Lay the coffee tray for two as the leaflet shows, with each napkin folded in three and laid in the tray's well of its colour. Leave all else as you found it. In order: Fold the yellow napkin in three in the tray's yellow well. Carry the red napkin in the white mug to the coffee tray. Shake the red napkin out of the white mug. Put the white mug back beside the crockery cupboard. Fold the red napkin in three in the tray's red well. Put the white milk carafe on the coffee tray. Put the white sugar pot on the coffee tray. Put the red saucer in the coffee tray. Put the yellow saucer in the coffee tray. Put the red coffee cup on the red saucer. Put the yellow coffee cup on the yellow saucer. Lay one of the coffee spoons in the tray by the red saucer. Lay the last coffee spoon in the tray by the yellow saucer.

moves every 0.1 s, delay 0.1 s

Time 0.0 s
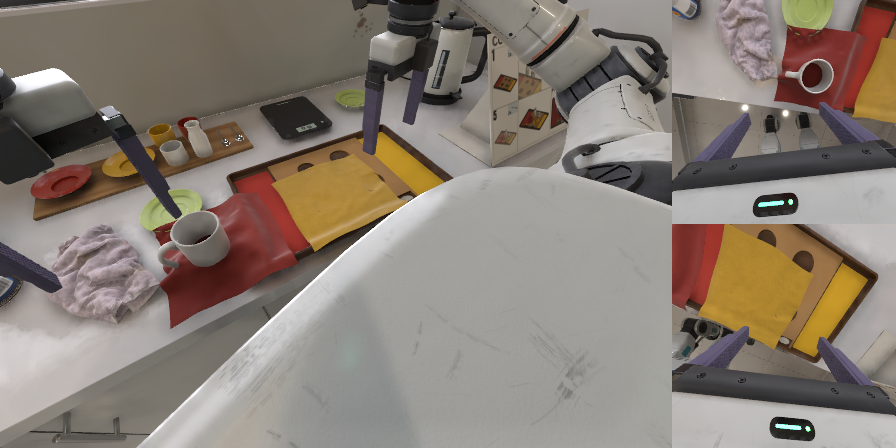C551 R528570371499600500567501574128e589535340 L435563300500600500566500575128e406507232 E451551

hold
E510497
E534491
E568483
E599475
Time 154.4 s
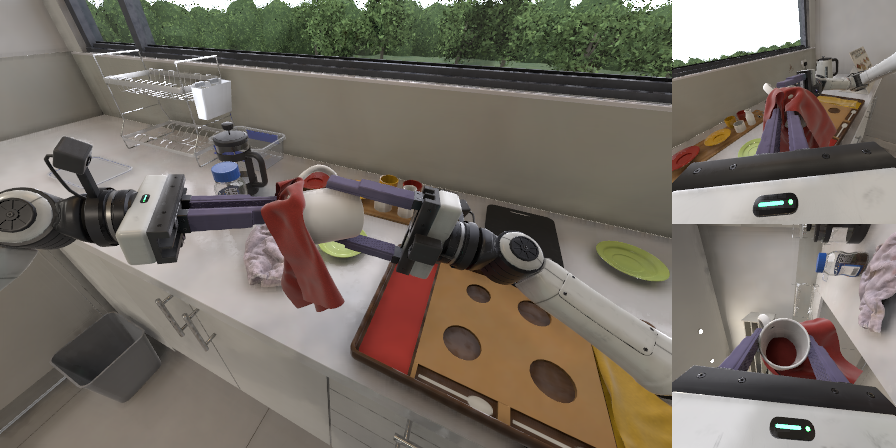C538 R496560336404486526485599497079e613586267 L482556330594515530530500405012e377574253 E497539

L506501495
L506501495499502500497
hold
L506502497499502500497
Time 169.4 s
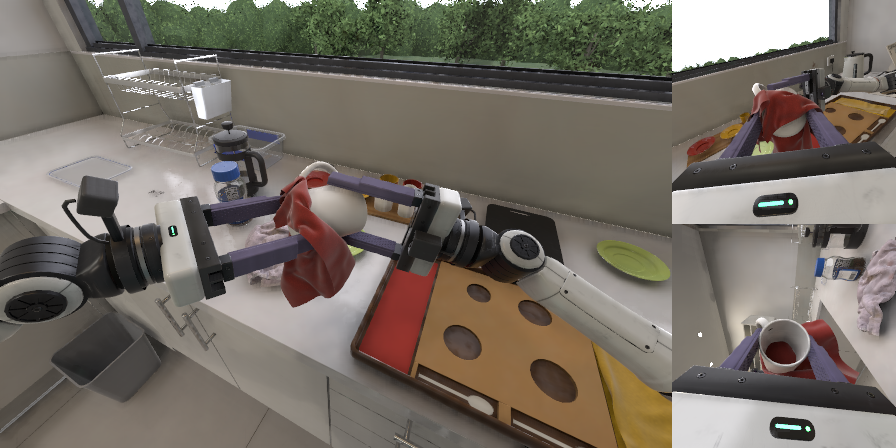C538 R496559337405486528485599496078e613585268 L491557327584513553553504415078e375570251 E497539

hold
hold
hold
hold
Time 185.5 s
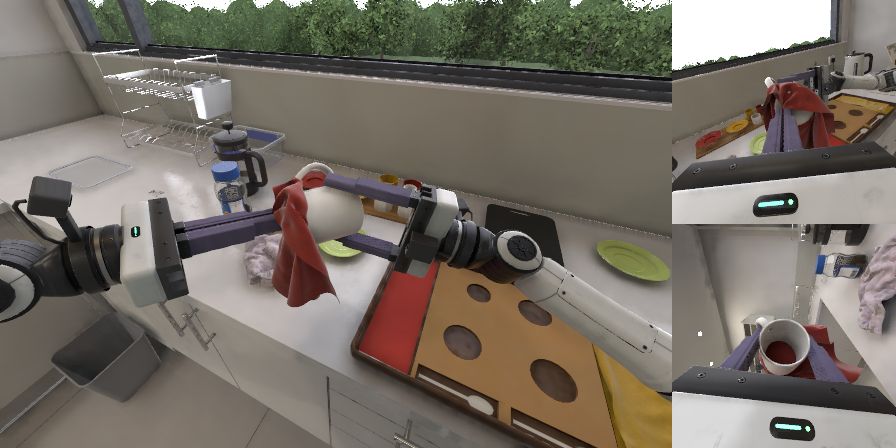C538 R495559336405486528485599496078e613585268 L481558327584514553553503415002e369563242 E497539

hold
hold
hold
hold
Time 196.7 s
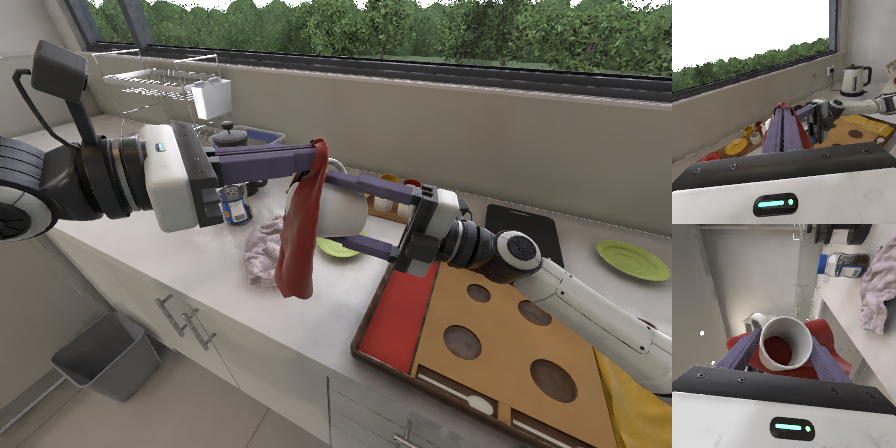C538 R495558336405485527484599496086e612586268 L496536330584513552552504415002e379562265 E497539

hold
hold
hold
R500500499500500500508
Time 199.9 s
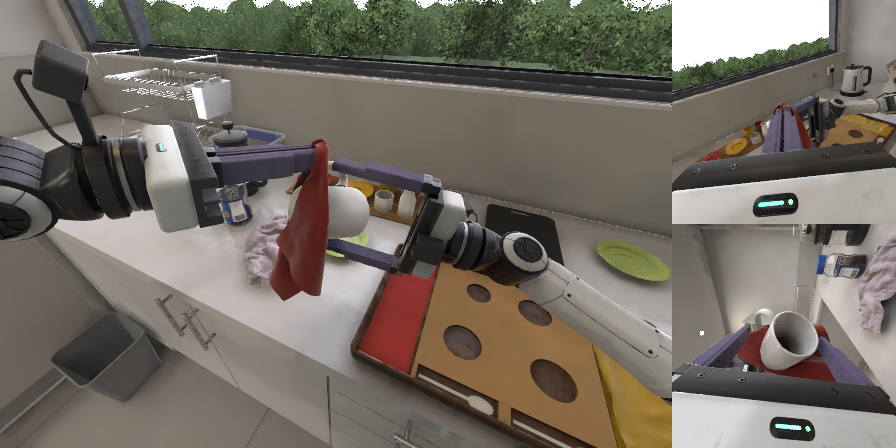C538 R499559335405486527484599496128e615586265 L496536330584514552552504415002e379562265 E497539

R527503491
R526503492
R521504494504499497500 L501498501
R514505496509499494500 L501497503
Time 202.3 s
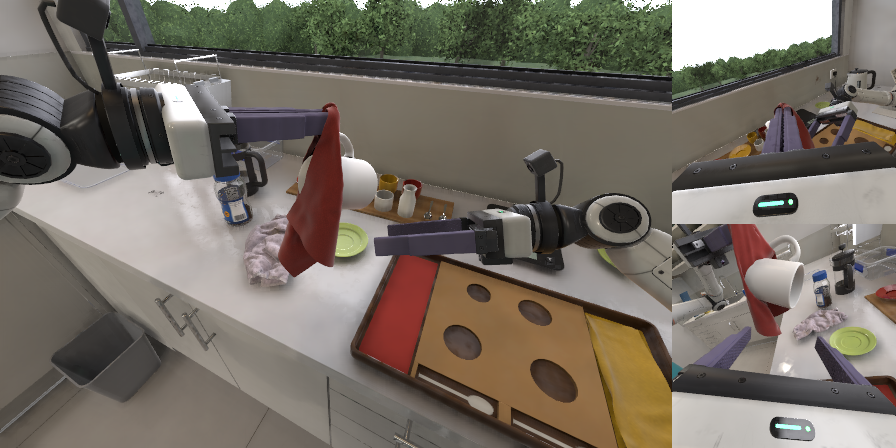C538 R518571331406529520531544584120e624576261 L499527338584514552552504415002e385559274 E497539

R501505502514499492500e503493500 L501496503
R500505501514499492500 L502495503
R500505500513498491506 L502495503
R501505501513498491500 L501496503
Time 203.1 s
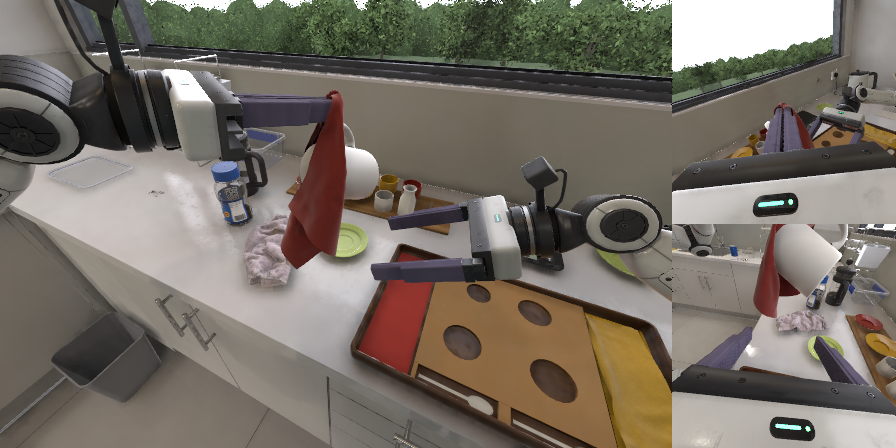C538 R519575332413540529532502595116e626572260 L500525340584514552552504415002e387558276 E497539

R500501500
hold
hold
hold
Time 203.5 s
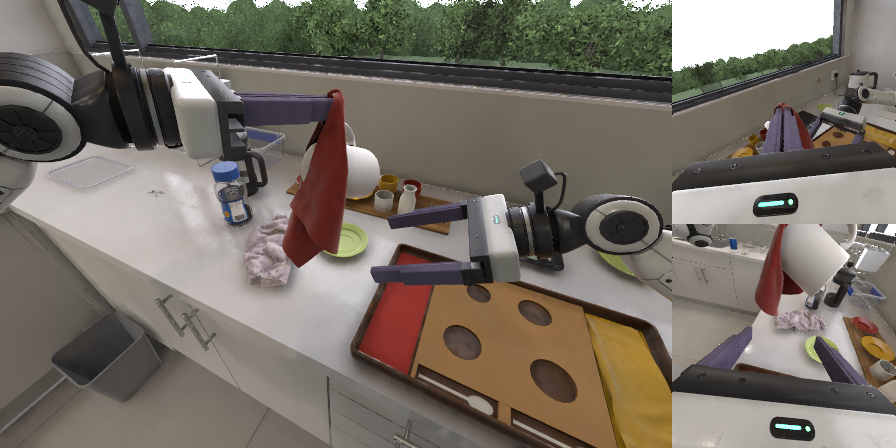C538 R519575332414542529532500595116e626572261 L500524341584514552552504415002e387558277 E497539

hold
hold
hold
hold
hold
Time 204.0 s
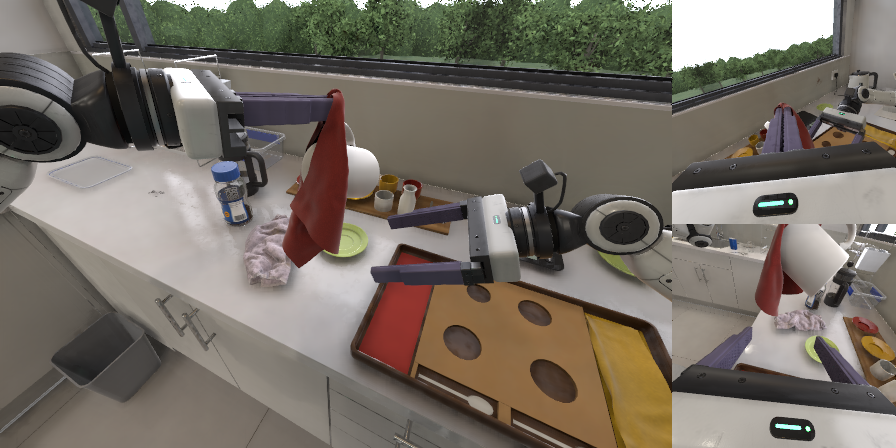C538 R519575332414542529532500595116e626572261 L500524341584514552552504415002e387558277 E497539

hold
hold
R497500500500500502500
R493501499501499503496
R487503498502497506500
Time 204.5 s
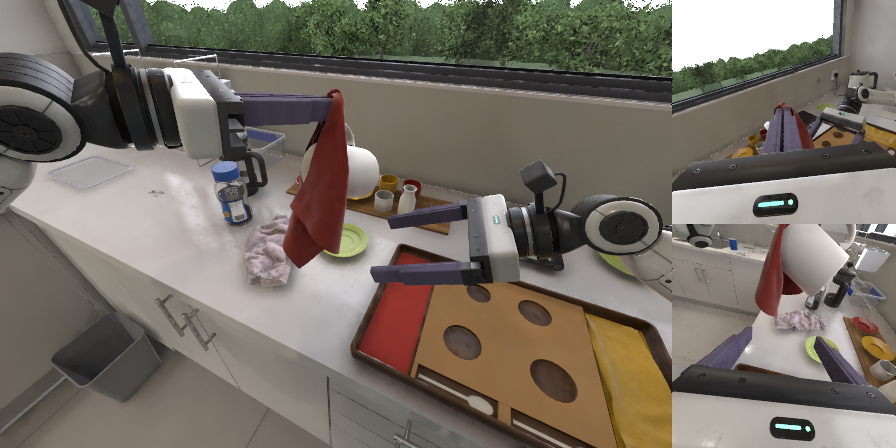C538 R518575332413540529532500595116e625574261 L500524341584514552552504415002e387558277 E497539

R482504497502495508488
R479504498502494509500
R478504497502494510492
R477505497502494510500
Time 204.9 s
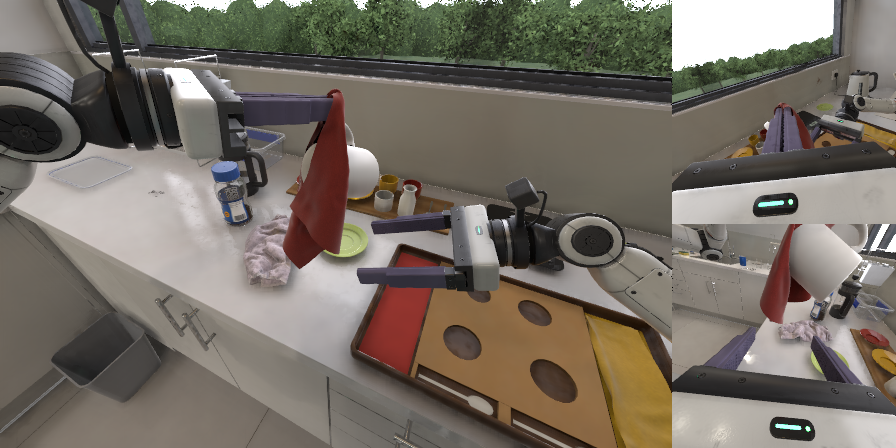C538 R510577331407528523524501597099e619583261 L500524341584514552552504415002e387558277 E497539

R477505497503495510496
R477504499502496507500
R476504501501498503496
R475503503
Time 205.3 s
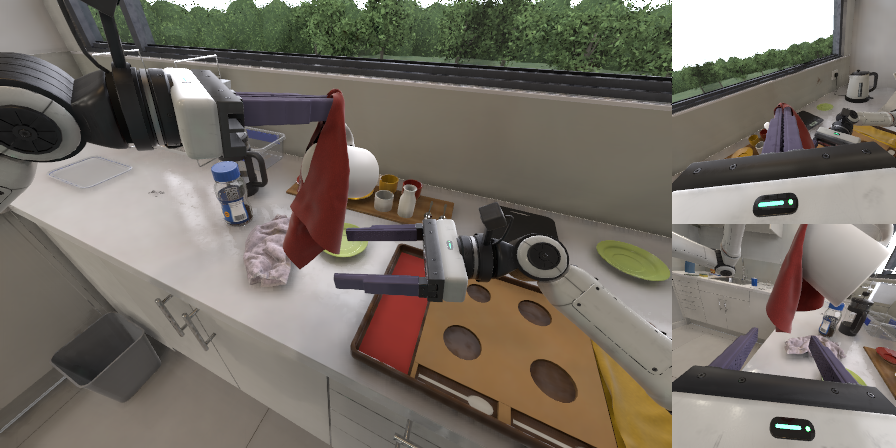C538 R500579330403516517517500599091e610591264 L500524341584514552552504415002e387558277 E497539

R475503503500500500492
R475502504
R475503505500501500496e486502514
R476503504
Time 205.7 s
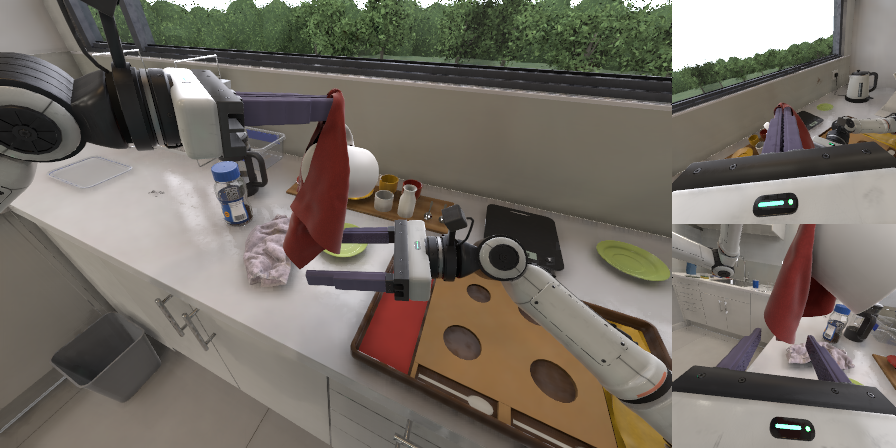C538 R488580331403515516517500599079e603593270 L500524341584514552552504415002e387558277 E497539

R478502503
R484502502
R491501502
R496501501
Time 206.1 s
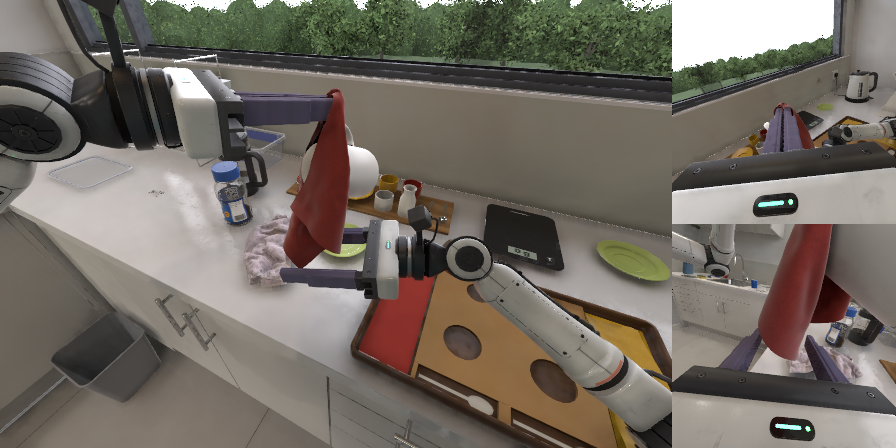C538 R480581333403515517517500599080e598594273 L500524341584514552552504415002e387558277 E497539

hold
hold
hold
R501497499500500500488
R501495499500500500480
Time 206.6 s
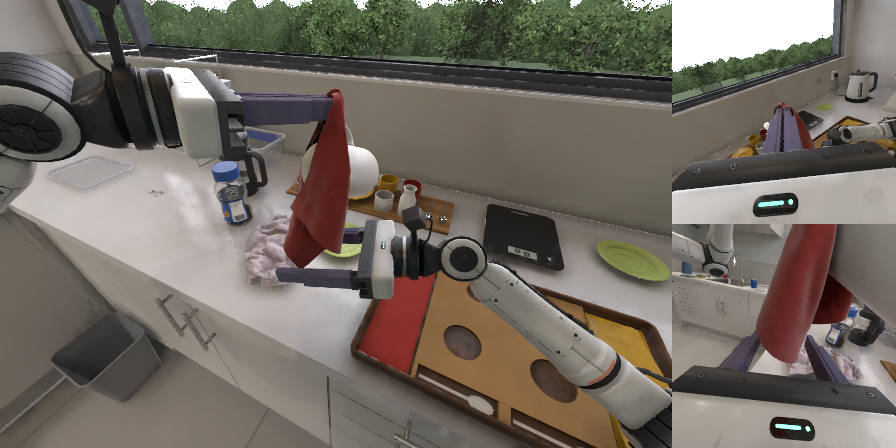C538 R479581333403515517517500598080e598594273 L500524341584514552552504415002e387558277 E497539

R502494499
R502494500
R501496500
hold
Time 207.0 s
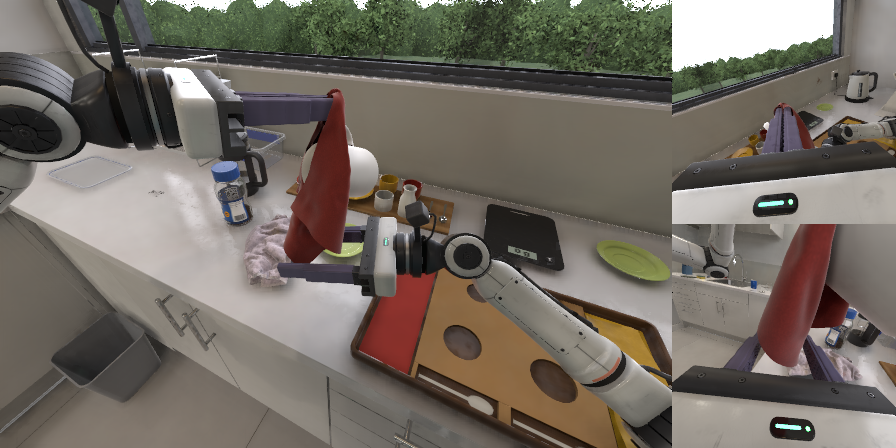C538 R480579333403515517517500598060e599593274 L500524341584514552552504415002e387558277 E497539

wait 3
R500500500500500500460
R500500500500500500460
R500500500500500500460
hold
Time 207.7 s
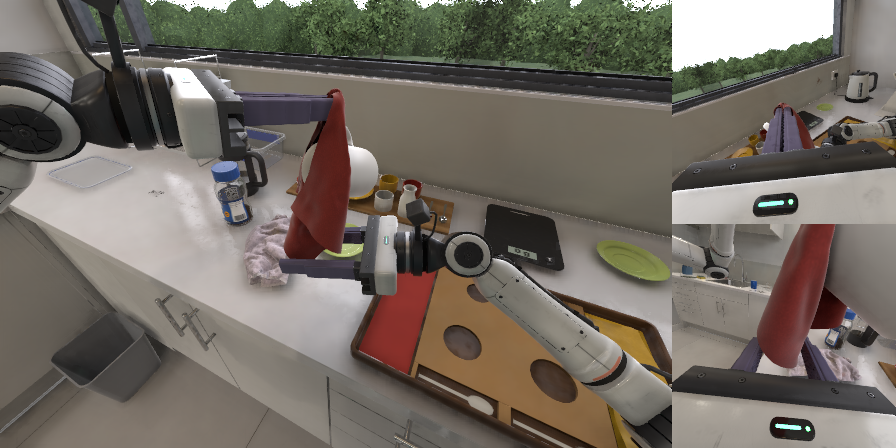C538 R480579333403516517517500598056e599593274 L500524341584514552552504415002e387558277 E497539

R500500500500500500460
R500500500500500500466
hold
hold
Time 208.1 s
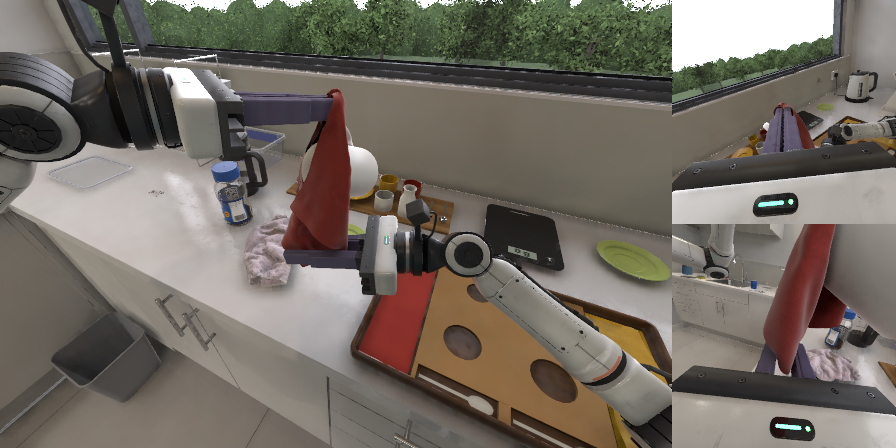C538 R480579333403516517517500598007e599593274 L500524341584514552552504415002e387558277 E497539

hold
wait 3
R500500499500500500540
R500500499500500500540
R500500500500500500540
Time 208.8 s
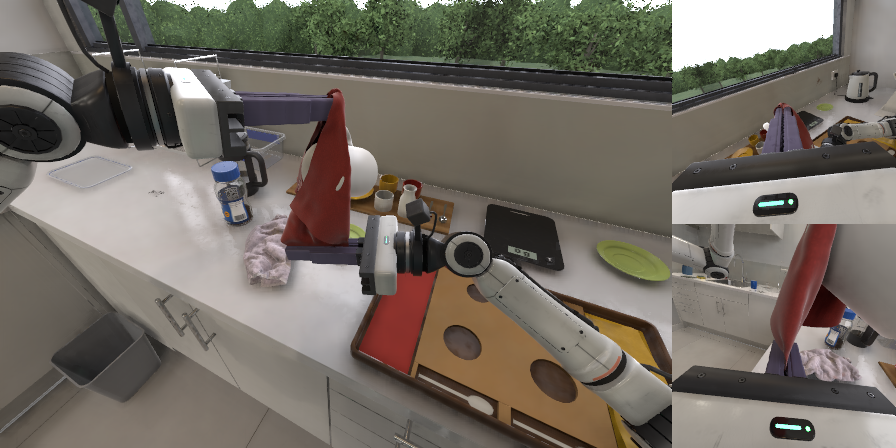C538 R480579332403515517517500599002e599593274 L500524341584514552552504415002e387558277 E497539

R500500500500500500540
R500499500500500500530
hold
R500500500
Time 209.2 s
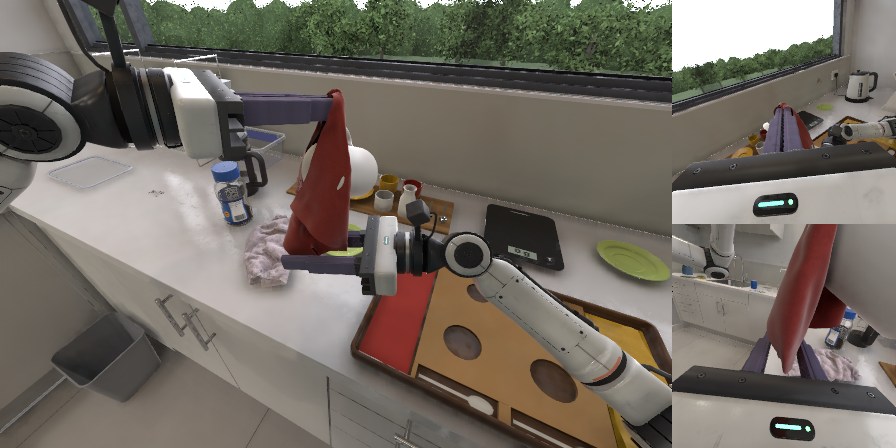C538 R480579333403515517517500599048e599593274 L500524341584514552552504415002e387558277 E497539

hold
hold
hold
R504500500
R510499499
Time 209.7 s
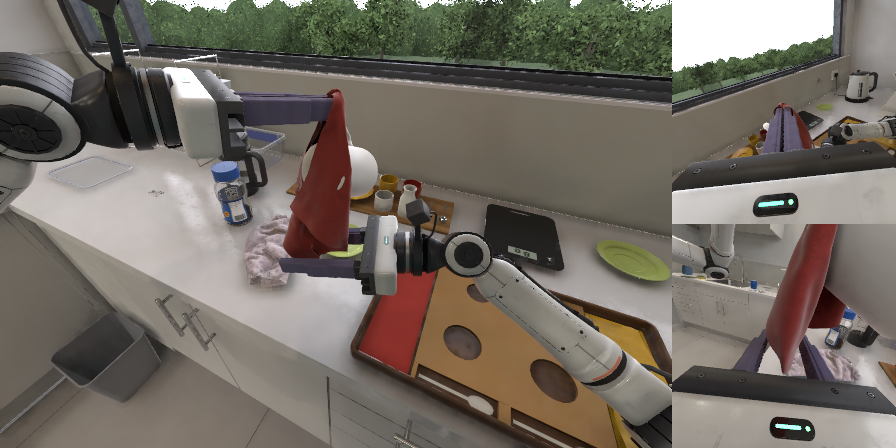C538 R480579333403516517517500598056e599593274 L500524341584514552552504415002e387558277 E497539

R517498499
R522498499
R525499498
R524499498
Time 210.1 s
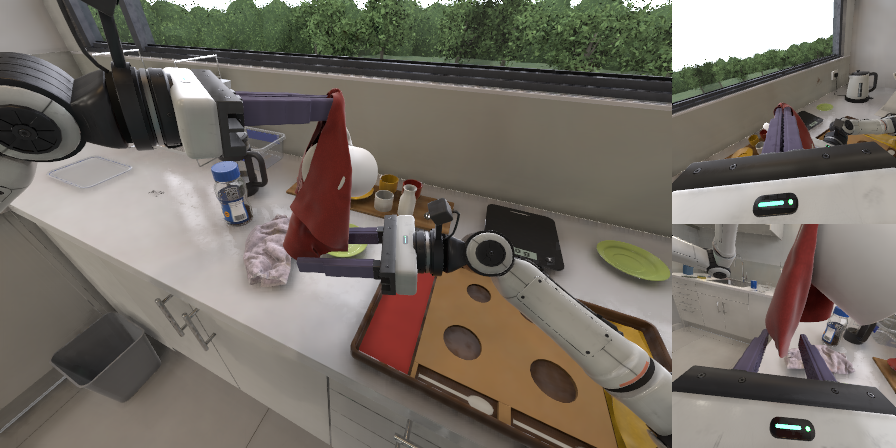C538 R490578332403516517517500598056e605592269 L500524341584514552552504415002e387558277 E497539

R518499499
R512500499
hold
hold
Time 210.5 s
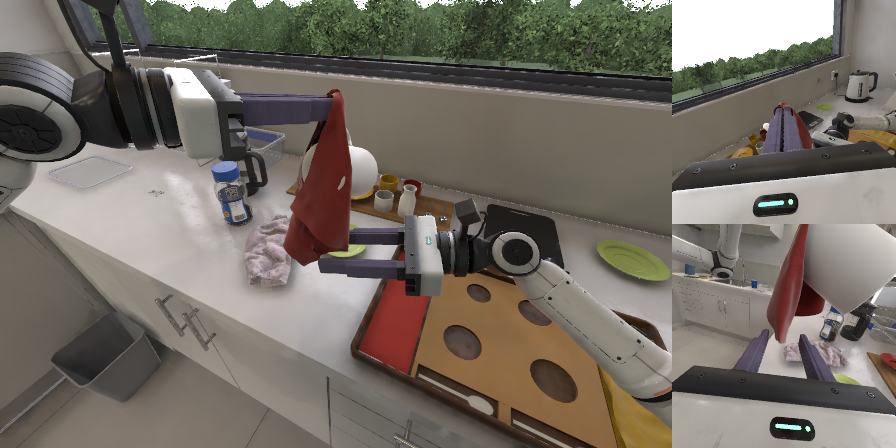C538 R495578332403516517517500598056e608591266 L500524341584514552552504415002e387558277 E497539

hold
R502497500500500500492
R504495500500500500484
R504494499
R503494499
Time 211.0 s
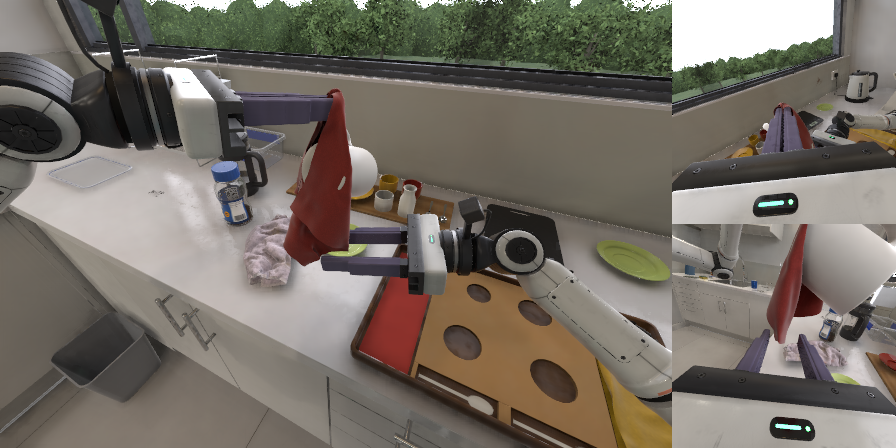C538 R496577332403516517517500598040e609591266 L500524341584514552552504415002e387558277 E497539

hold
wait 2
R500500500500500500460
hold
hold
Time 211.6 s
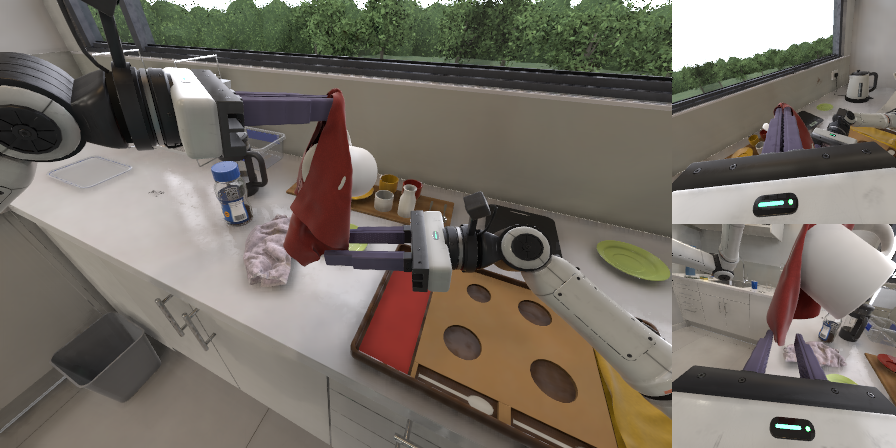C538 R497576332403516517517500598040e609590267 L500524341584514552552504415002e387558277 E497539

hold
hold
hold
hold
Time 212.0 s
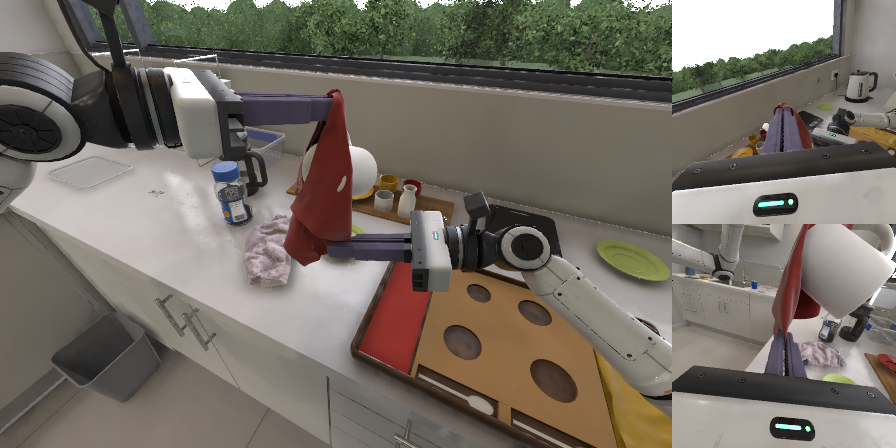C538 R497576332403516517517500598002e609590267 L500524341584514552552504415002e387558277 E497539

hold
hold
hold
R503500500500500499500 L499500501
R506500500500499498500 L499501502500501501500
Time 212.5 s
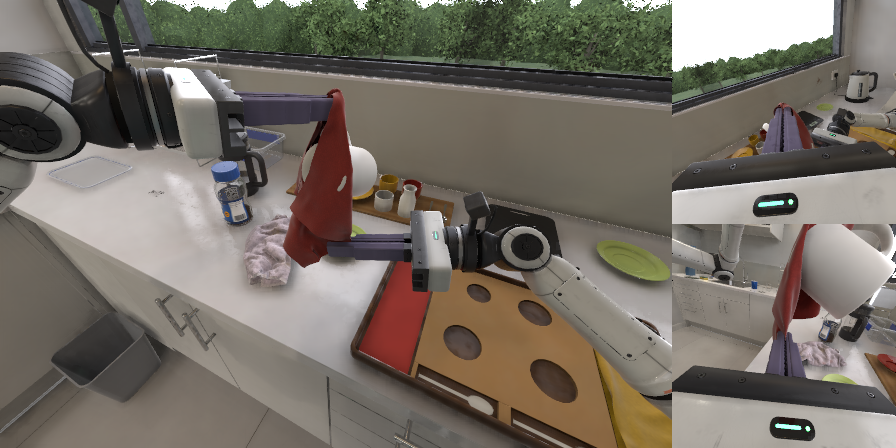C538 R497576332403516517517500599002e610590266 L500524341584514552552504415002e387558277 E497539

R510500500500499497500 L498503504499502503500
R514500501499499496500 L497505506499503504500
R516500500499499495500 L496507507499503505500
R517501500500499494500 L496507507498503505500
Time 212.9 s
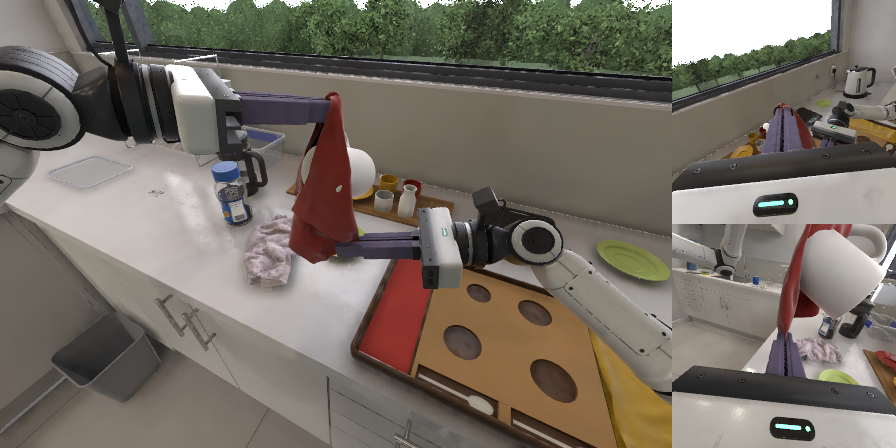C538 R502576332403521516516500599002e613586267 L499526343585519549549505413002e388556277 E497539

R517500500500498495500 L496506507498503505500
R518500501499498495500 L496506507499503505500
R518500501499499494500 L496507507499503505500
R517500501500499494500e509486501 L496507506498503505500
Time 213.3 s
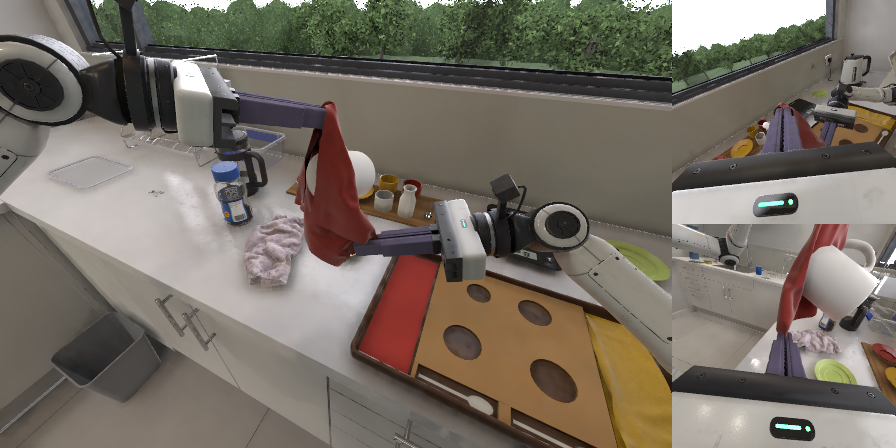C538 R510576332405529513514499599002e617582267 L498530346585527544544506411002e389555280 E497539

R516500501500498495500 L497507505498503506500
R516499501499498495500 L497508505499503506500
R516499502499499494500 L497509505499503506500
R516499502500499493500 L498508504498503506500
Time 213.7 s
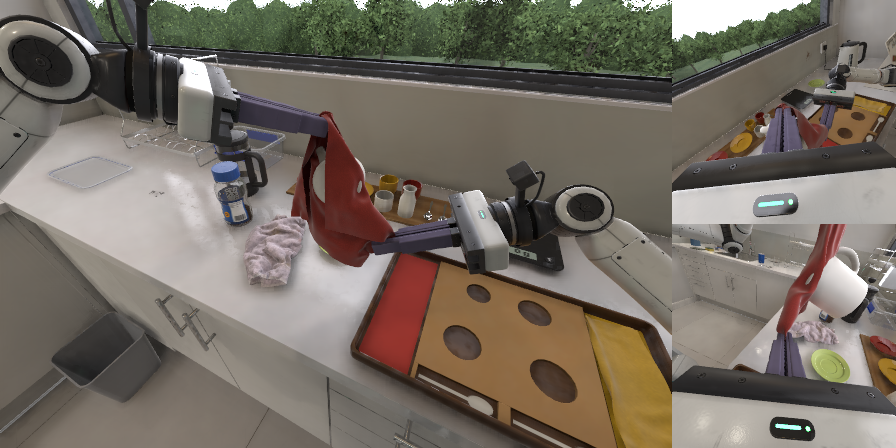C538 R517576333408537511512499599002e619577267 L496534348585536539539508408002e392553282 E497539

R516499502500498493500 L499509504498503506500
R516498502499498494500 L499510503498504506500
R514498502499498494500 L498510502498504506500
R514498502500498494500 L498510502498503506500
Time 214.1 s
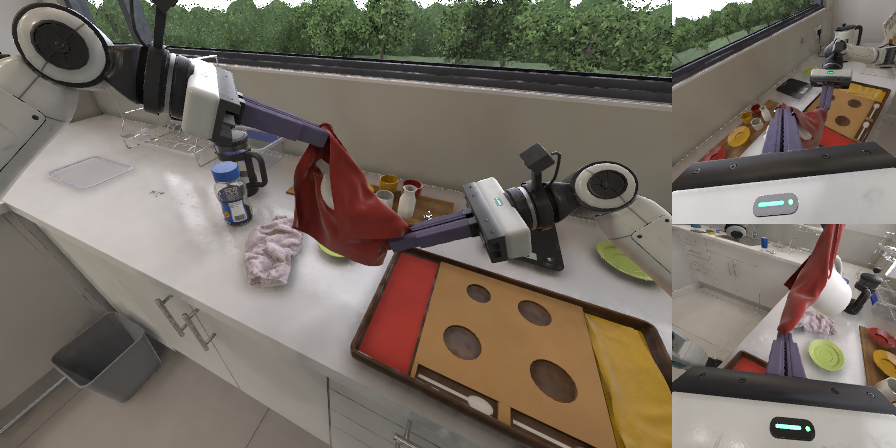C538 R524575334412546509509499600002e621573269 L496538350583545533533508406002e394551285 E497539

R514497502500498494500 L499510501498503506500
R514497503499499493500 L499510500498504506500
R513497503499499493500 L499511499498504506500
R513497503500498494500 L498511498498504506500
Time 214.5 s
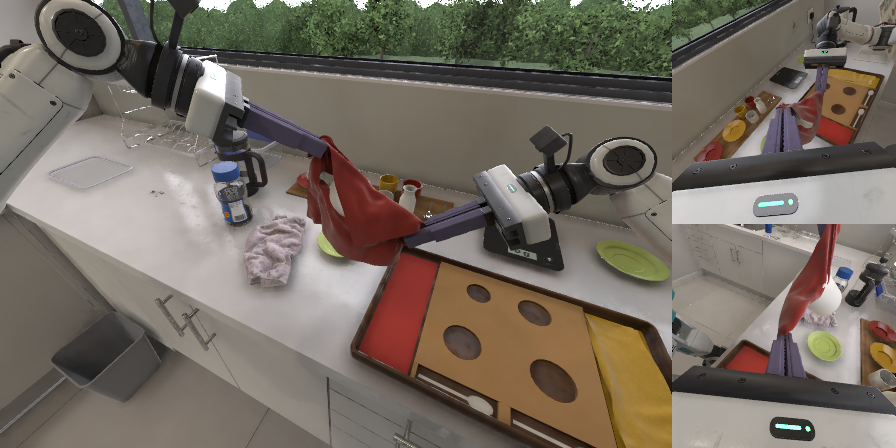C538 R530574335416554506507499600002e621569272 L495544350580554527527507404002e397549287 E497539

R513497502500498494500 L498511498498503506500
R513496503499499494500 L499511497499504506500
R512496503499499494500 L499512497499504506500
R511496503500498493500 L499512496498504506500
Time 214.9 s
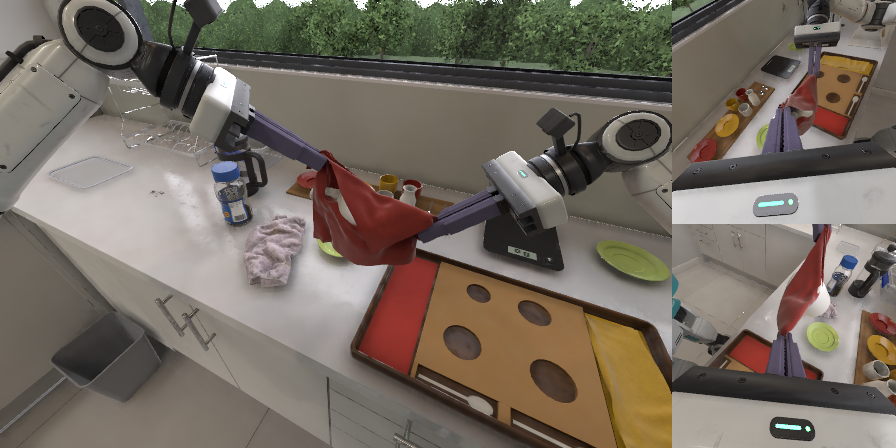C538 R535573337421562504505499600002e620565275 L495549349576562521521507402002e400547289 E497539

R511496503500498493500 L500512496498503506500
R511496503500498494500 L500512495498503506500e504494503
R510496503500498494500 L500513494498504506500e504494503
R509495504499499494500 L501513494498504506500
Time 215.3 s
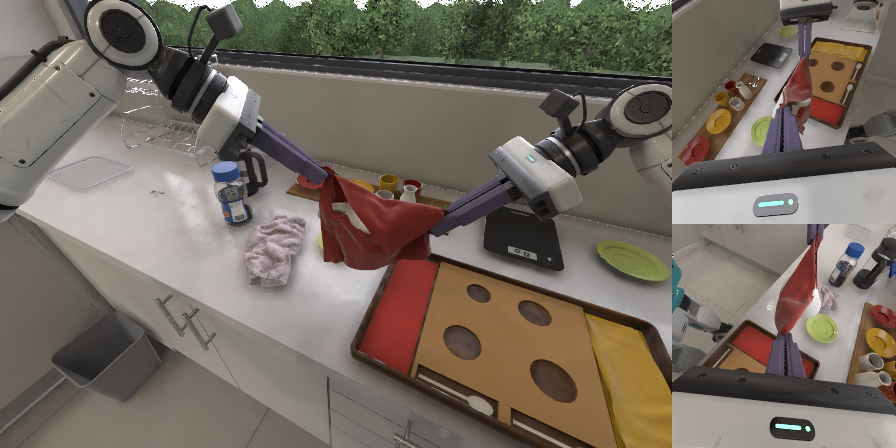C538 R540571338428569502501499600002e619562279 L495555347570569515515505401002e402545290 E497539

R509494504499499494500 L501513493498503506500
R509495503500498494500 L501512492498503506500
R508495503500498493500 L501512491498504506500
R508494503500499493500 L501513492498504506500
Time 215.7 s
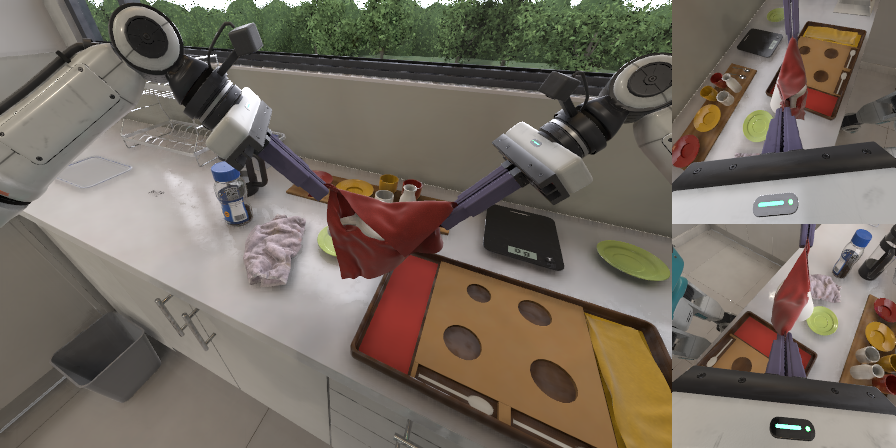C538 R544569340435576499499500600002e616558283 L496561344564576509510503401002e404544292 E497539

R508494503499499494500 L500513493498504506500
R507495502499499495500 L501511493498503506500
R505496502500499496500 L501508495498502504500
R503497502500499497500 L500505497499502502500
